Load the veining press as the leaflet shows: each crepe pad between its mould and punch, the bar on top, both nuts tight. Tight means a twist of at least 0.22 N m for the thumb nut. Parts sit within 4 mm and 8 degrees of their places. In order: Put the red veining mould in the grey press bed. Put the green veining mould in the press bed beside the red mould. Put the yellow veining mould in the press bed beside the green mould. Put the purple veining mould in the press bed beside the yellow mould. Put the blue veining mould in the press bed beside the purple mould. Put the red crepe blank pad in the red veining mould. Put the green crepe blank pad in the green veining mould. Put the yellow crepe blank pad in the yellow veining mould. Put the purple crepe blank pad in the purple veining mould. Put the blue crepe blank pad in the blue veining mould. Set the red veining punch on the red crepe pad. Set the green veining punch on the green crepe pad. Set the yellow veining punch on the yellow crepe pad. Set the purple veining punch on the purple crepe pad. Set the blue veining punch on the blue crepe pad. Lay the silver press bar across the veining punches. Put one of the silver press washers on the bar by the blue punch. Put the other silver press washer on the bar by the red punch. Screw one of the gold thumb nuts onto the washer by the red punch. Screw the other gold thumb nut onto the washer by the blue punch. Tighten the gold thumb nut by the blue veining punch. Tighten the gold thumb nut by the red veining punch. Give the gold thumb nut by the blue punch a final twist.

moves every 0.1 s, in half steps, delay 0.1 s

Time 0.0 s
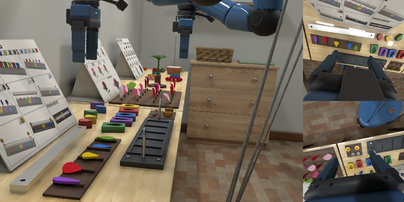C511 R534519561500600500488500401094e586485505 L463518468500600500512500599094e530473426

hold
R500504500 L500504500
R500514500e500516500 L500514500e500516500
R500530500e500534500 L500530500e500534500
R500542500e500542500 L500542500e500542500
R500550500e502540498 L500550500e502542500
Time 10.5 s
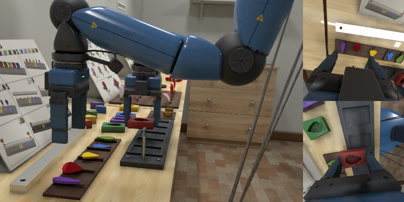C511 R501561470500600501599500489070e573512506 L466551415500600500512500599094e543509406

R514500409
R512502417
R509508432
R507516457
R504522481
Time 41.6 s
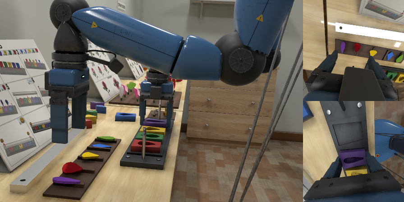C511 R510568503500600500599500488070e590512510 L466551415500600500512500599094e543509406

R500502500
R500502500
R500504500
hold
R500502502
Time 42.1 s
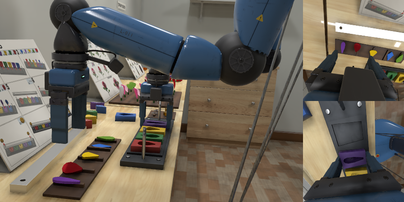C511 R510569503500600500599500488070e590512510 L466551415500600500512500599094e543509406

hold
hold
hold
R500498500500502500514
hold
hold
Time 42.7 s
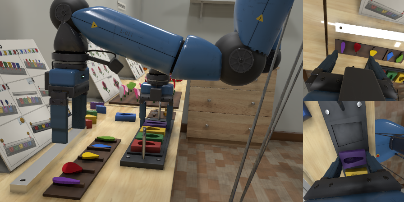C511 R510569503500600500599500488074e590512510 L466551415500600500512500599094e543509406

hold
hold
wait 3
R502492500
R500482500
R495470507
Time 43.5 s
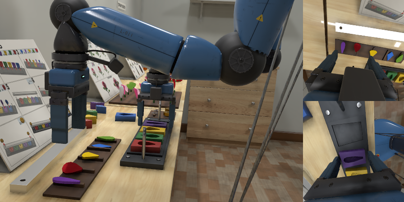C511 R510567503500600500599500488084e590512510 L466551415500600500512500599094e543509406

R488464519
R476472538500496500500
R462486556500494500500
R455496564500494500500
R455498564500494500500
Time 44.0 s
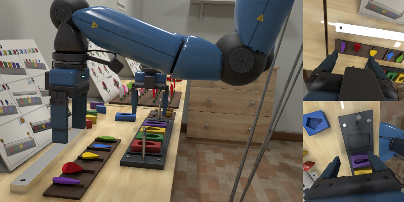C511 R502562515500600499600500491084e582512510 L466551415500600500512500599094e544509406

R459500561502492500500
R462500560502492502500
R462498560500494502500
R461498562500494500500
R459504565502492500500
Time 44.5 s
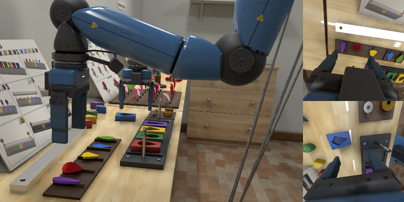C511 R491561532500600499600500498084e568511513 L466551415500600500512500599094e544509406

R460512560502494500500
R473526543
R485538524
R496538509
R500530502
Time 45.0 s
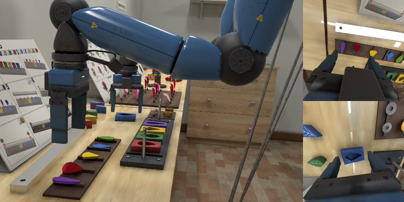C511 R485569543501600500600499501084e560510517 L466551415500600500512500599094e543509406

R500520500
R498512500
hold
hold
R500500498500498502494
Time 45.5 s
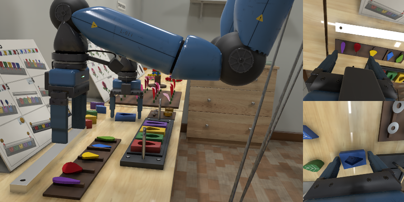C511 R485573543501600500600499501084e560510517 L466551415500600500512500599094e543509406

hold
R502498500500500500494
hold
hold
R500500500500500500494
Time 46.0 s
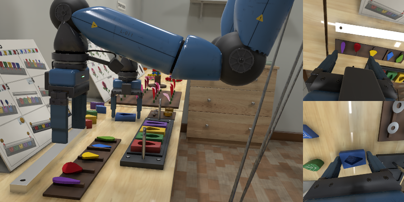C511 R485572542500600500600500501078e560510517 L466551415500600500512500599094e543509406

hold
R500500500500500500494
R500500500500500500494
hold
R500500500500500500494
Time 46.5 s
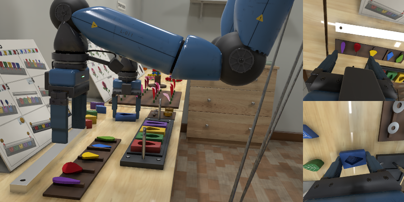C511 R485573542500600500600500501070e560510517 L466551415500600500512500599094e543509406

hold
R500500500500500500494
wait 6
R500492500
R500480500
R500466498
R503458493
R508458472500504500500
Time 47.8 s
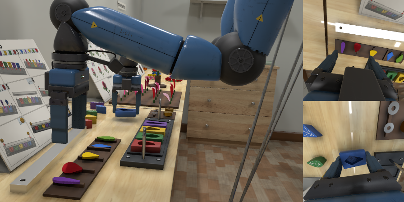C511 R485566542500600500600500501070e561510516 L466551415500600500512500599094e543509406

R513466448500506500500
R520480434500506500500
R525494431500508498500
R540500442498508498500
R556502456498508500500
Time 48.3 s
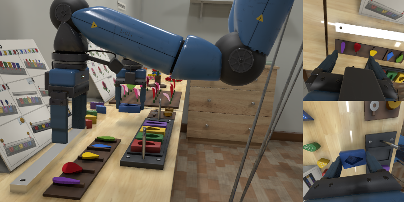C511 R493561524500600500600500493070e570512512 L466552415500600500512500599094e543509406

R570502474498508500500
R575500489500506500500
R569504495500504500500
R556510495500504500500
R537516493
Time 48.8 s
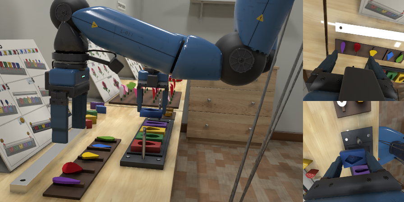C511 R510563521499600500599501489070e589512509 L466551415500600500512500599094e543509406

R519520496500500498500
R506516499
R500510500
hold
hold
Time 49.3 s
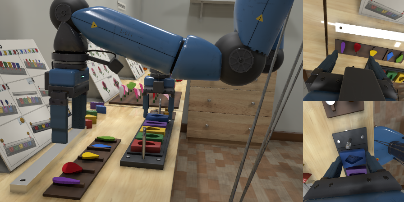C511 R512566521500600500599500489070e591512508 L466551415500600500512500599094e543509406

hold
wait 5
R500502498
hold
R500502498
hold
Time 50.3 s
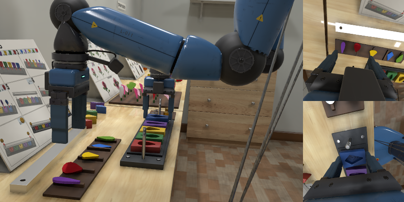C511 R512567520500600500599500488070e591512508 L466551415500600500512500599094e543509406

R500502500
R502502500
R500502500
hold
R500502500
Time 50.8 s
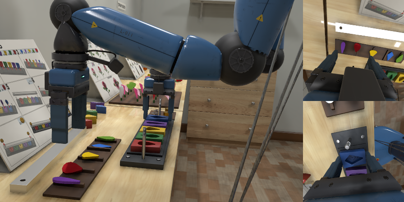C511 R512567520500600500599500489070e591512508 L466551415500600500512500599094e543509406

R502504500
hold
R500502500
hold
hold
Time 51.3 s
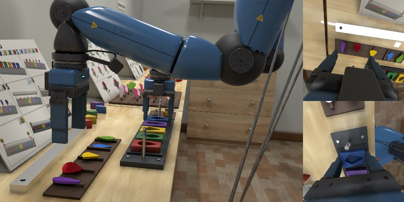C511 R512568520500600500599500489070e591512508 L466551415500600500512500599094e543509406

R502500500500500500514
hold
hold
R500500500
hold
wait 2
